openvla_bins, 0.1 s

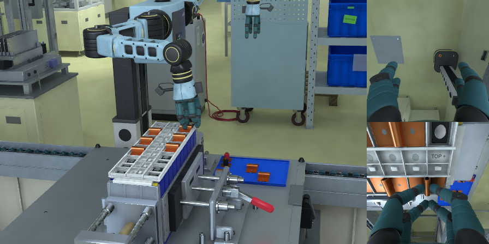R 25 4 1550, 19 94 29, 25 -33 91, 6, tips 18 -12 130, 19 10 130, -19 7 130, -19 -4 131. L 318 -407 2347, 3 94 33, -25 33 -91, 112, tips 19 66 131, 19 -66 131, -19 -66 131, -19 66 131. Base. Camera 734, -3 -94 -33

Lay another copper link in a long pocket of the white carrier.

128 125 127 128 128 128 0 128 128 128 128 128 128 128 128 128 128 128 128 128 128 128 128 128 128 255 128 128 128 128 128 128 128 128 128 128 128 128 128 128 128
